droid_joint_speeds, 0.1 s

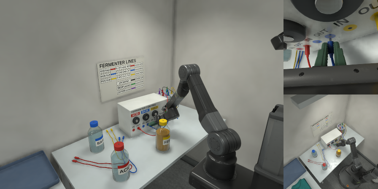R joints 22 54 85 93 38 -76, 661 -85 831, 73 38 -57, -10 -76 -64, 12. Torso joints 430. Base. Camera -205 795 1537, 70 -64 -33, -68 -73 -3

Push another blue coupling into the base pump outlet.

[-0.02, 0.01, -0.04, -0.03, -0.01, 0.05, 1.00, 0.000, 0.000, 0.000, 0.00]
